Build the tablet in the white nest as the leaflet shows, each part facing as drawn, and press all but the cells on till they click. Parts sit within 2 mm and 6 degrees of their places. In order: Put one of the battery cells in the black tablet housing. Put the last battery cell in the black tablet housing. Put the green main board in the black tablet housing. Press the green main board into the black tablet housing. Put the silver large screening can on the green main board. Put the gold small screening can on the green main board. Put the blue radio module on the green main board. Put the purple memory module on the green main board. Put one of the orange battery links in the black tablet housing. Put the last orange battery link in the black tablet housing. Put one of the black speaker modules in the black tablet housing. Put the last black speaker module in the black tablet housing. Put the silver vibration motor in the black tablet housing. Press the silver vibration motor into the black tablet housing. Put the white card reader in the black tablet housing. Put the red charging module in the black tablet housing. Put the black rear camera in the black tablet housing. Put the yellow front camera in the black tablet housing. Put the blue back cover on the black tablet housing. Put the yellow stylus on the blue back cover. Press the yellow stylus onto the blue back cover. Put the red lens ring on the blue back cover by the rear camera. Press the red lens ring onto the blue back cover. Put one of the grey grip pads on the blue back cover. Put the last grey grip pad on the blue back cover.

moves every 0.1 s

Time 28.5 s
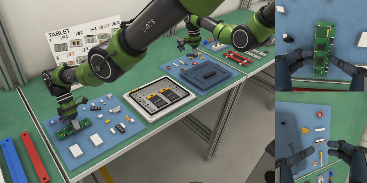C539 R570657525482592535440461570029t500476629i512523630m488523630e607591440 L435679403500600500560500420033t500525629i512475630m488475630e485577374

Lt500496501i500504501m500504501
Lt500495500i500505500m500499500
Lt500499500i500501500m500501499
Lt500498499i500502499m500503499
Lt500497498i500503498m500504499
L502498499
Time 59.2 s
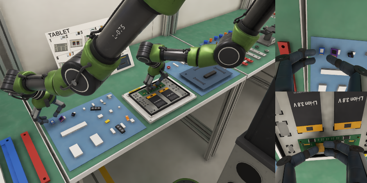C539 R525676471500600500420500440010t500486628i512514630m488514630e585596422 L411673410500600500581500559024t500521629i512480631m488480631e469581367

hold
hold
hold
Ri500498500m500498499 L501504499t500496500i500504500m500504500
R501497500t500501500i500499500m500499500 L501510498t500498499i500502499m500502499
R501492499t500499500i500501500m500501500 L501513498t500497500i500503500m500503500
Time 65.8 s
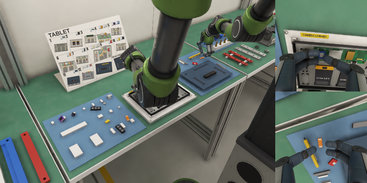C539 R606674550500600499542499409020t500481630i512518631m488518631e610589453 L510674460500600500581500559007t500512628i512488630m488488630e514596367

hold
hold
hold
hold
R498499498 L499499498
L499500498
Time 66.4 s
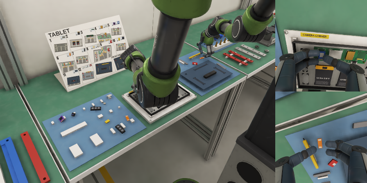C539 R606675550500600499542499409020t500481630i512518631m488518631e610589453 L510674460500600500581500559007t500512628i512488630m488488630e514596367

hold
R499498498
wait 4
L499500499
L498502500t500497498m500501500
L498504500
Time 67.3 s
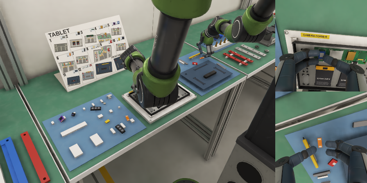C539 R606675550500600499542499409020t500481630i512518631m488518631e610589453 L510675460500600500581500559007t500512628i512488630m488488630e514596368

L499505499
L500506498
L500505498
hold
L500499499
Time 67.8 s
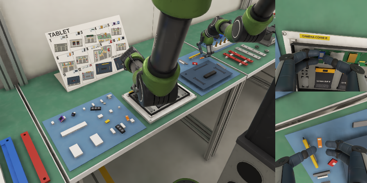C539 R606675550500600499542499409020t500481630i512518631m488518631e610589453 L510676460500600500581500559007t500512628i512488630m488488630e514596368

hold
hold
hold
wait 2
L499499498t500498500
L499497498t500499500i500501500m500501500
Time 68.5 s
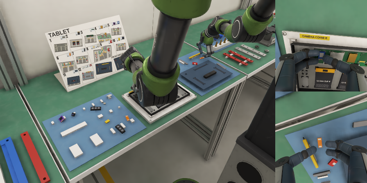C539 R606675550500600499542499409020t500481630i512518631m488518631e610589453 L510676460500600500581500559007t500512628i512488630m488488630e514596368

L499492498t500501500i500499500m500499500
L498487497500498500500t500502499i500498500m500498500
L488485492500493501500t500502500i500497500m500497500
L475486485499486502500t500504501i500496500m500496500
L458488477497477503500t500512501i500488500m500488500
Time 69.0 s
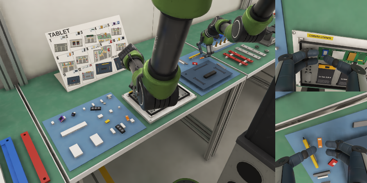C539 R606675550500600499542499409020t500481630i512518631m488518631e610589453 L506672458499600500576501564011t500514628i512486630m488486630e514597365

L445491470496470503500t500517501i500484500m500485500
L437495467496466503500i500487500m500487500
L434498465495465503500
L434500464494464503500
L433500464494464503500
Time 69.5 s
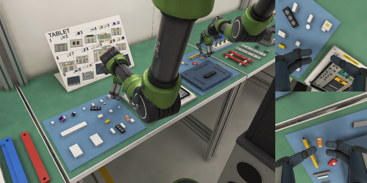C539 R606675550500600499542499409020t500481630i512518631m488518631e610589453 L480670445498600492538508592043t500531629i512471631m488471631e513598356

L433500464494464502500
L433500464494464502500
L433500464493464501500
L433500464493464501500
L432499465493464500500
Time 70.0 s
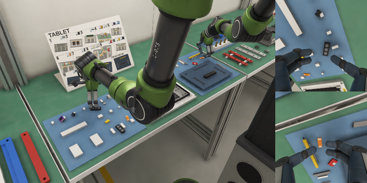C539 R606675550500600499542499409020t500481630i512518631m488518631e610589453 L452670429504598483486518597044t500531629i512470631m488470631e508598357

L433500465494464499500
L436500466494466498500
L442501468495469498500
L453502474496475499500
L466505480497482499500
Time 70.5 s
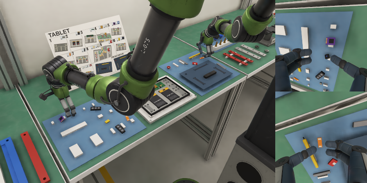C539 R606675550500600499542499409020t500481630i512518631m488518631e610589453 L426671416516597480443526578044t500531629i512470631m488470631e495594362

L481507487498489500500
L492508492
L499506496
L500503498
hold
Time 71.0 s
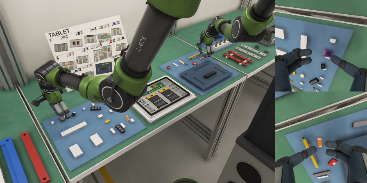C539 R606675550500600499542499409020t500481630i512518631m488518631e610589453 L422673413519596480436527572044t500531629i512470631m488470631e492593363

hold
hold
L500505501
L500510502500501500500
L500512501
L500510500
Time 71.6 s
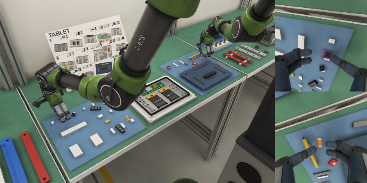C539 R606675550500600499542499409020t500481630i512518631m488518631e610589453 L421676413518596479436528572044t500531629i512470631m488470631e490593364

L501507499
L501505499500500500500
L503502497
L505501494t500500501
L507500491
